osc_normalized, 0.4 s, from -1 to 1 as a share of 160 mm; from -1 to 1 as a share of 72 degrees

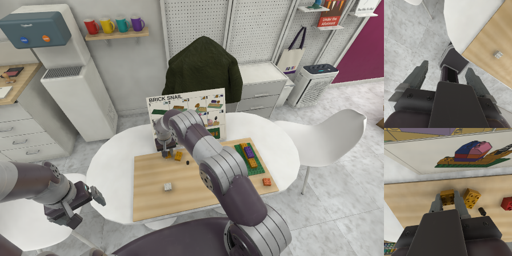R 545 -23 37, 0 0 -100, 5 -100 0, 31. L 266 264 237, 0 0 -100, 34 -94 0, 94. Base. Camera 19 -19 817, 64 -17 -75, -25 -97 0

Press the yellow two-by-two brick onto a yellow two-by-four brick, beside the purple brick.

[-0.128, -0.277, 0.354, 0.001, -0.004, -0.006, 0.54, 0.000, 0.000, 0.000, 0.000, 0.000, 0.000, -1.00, 0.000, 0.000, 0.000]
